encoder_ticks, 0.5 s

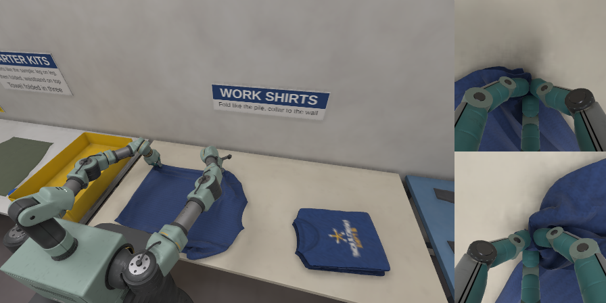R joints 88 16 -109 42 -107 59 16, 774 -206 49, 47 0 -88, -88 0 -47, 4, tips 0 -7 148, 10 6 147, -9 6 148. L joints 84 17 -96 47 -121 72 15, 743 180 38, 38 0 -93, 93 0 38, 3, tips 0 8 148, 8 -5 147, -10 -5 147. Torso joints 323. Base. Camera -148 -550 1045, 72 22 -66, 25 -97 -4
3051,2234,803,2530,833,2714,2227,4,0,-7,148,10,6,147,-9,6,148,3005,2237,953,2579,668,2868,2215,3,0,8,148,8,-5,147,-10,-5,147,323,0,0,2048

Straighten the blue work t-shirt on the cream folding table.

3054,2239,801,2543,829,2714,2236,10,0,11,137,-11,-7,132,11,-6,133,3008,2243,951,2595,664,2871,2225,12,0,-13,136,-13,8,132,12,7,132,323,0,0,2048
